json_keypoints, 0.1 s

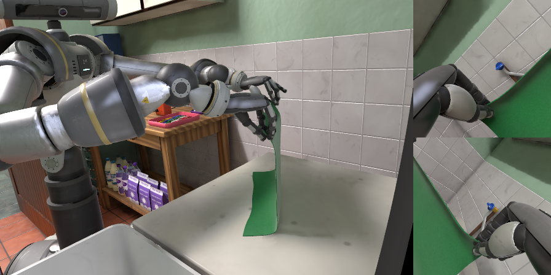R 647 -375 1073, 42 14 -89, 85 26 45, 0, tips 9 33 106, 14 42 105, 4 43 106, -10 38 103, -24 40 92. L 728 -85 1076, 52 -32 -79, -68 41 -61, 0, tips 12 -31 106, 14 -43 106, 3 -42 107, -10 -38 102, -23 -74 92. Camera 551 -937 1239, -3 96 -28, 100 1 -9
{"right": {"points": [596.2, -392.3, 1180.7, 638.5, -377.8, 1068.9, 655.6, -372.5, 1077.8], "thumb": [9.4, 32.8, 105.6], "index": [14.3, 41.9, 105.1], "middle": [4.0, 43.1, 105.9], "ring": [-10.4, 38.3, 102.6], "little": [-23.6, 40.2, 91.7]}, "left": {"points": [665.4, -47.2, 1171.5, 720.9, -81.2, 1070.3, 734.5, -89.5, 1082.4], "thumb": [12.0, -31.5, 105.9], "index": [14.2, -43.2, 105.5], "middle": [3.5, -42.0, 106.7], "ring": [-10.3, -37.8, 102.4], "little": [-22.8, -74.4, 91.9]}}

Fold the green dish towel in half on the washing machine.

{"right": {"points": [623.8, -401.8, 1146.3, 666.7, -386.6, 1034.8, 683.7, -381.0, 1043.9], "thumb": [15.2, 55.9, 95.9], "index": [16.1, 31.8, 101.2], "middle": [4.2, 36.7, 102.7], "ring": [-10.4, 38.7, 102.5], "little": [-23.5, 40.4, 91.7]}, "left": {"points": [694.7, -56.6, 1137.0, 749.8, -89.8, 1035.2, 763.6, -98.1, 1047.4], "thumb": [15.1, -55.7, 95.9], "index": [16.3, -30.9, 100.9], "middle": [4.0, -34.4, 102.8], "ring": [-10.4, -38.6, 102.5], "little": [-22.6, -74.5, 91.9]}}
